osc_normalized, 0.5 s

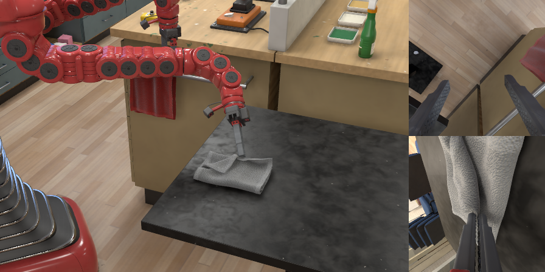R 643 -593 794, -18 -78 -59, 51 44 -74, 3. L 592 -106 891, 0 0 -100, 0 100 0, 80. Camera 0 -1878 1702, 33 80 -51, 93 -38 0

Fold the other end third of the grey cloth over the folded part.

[0.003, 0.010, 0.001, 0.000, 0.000, 0.001, 1.00, -0.001, 0.006, 0.001, 0.000, 0.000, 0.001, -1.00]
